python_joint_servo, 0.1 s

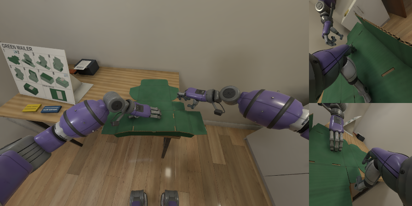R joints 76 60 -73 96 115 -25 -55, 520 -164 847, 19 29 -94, 51 79 35, 29, tips 16 16 107, 16 77 108, 7 44 75, -10 40 66. L joints 58 39 -54 105 64 -56 -48, 454 54 797, 26 -1 -97, -1 100 -2, 96, tips 15 37 105, 21 -130 107, 4 -130 108, -13 -131 104. Torso joints 431. Base. Head 0 52. Camera 160 0 1307, 62 0 -79, 0 -100 0
right.servo_j([1.320, 1.049, -1.281, 1.670, 2.003, -0.439, -0.961])
right.gripper.move(0.029)
right.move_thumb(0.016, 0.016, 0.107)
right.move_index(0.016, 0.077, 0.108)
right.move_middle(0.007, 0.044, 0.075)
right.move_ring(-0.010, 0.040, 0.066)
left.servo_j([1.021, 0.680, -0.940, 1.837, 1.123, -0.982, -0.842])
left.gripper.move(0.096)
left.move_thumb(0.015, 0.037, 0.105)
left.move_index(0.021, -0.130, 0.107)
left.move_middle(0.004, -0.130, 0.108)
left.move_ring(-0.013, -0.131, 0.104)
torso.move(0.431)
base.move(0.000, 0.000, 0.000)
head.move(-0.001, 0.908)

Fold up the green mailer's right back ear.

right.servo_j([1.186, 0.941, -1.075, 1.438, 2.272, -0.679, -1.393])
right.gripper.move(0.030)
right.move_index(0.016, 0.078, 0.107)
left.servo_j([1.018, 0.675, -0.948, 1.822, 1.111, -0.982, -0.847])
left.move_thumb(0.016, 0.033, 0.108)
left.move_index(0.023, -0.120, 0.113)
left.move_middle(0.004, -0.130, 0.109)
head.move(0.000, 0.907)
